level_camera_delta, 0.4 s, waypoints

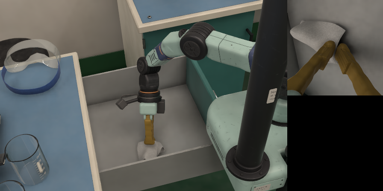R -46 866 677, -5 85 -52, 8 52 85, 3. Camera 889, -5 71 70, 100 7 0

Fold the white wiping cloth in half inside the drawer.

R500501503500500500505
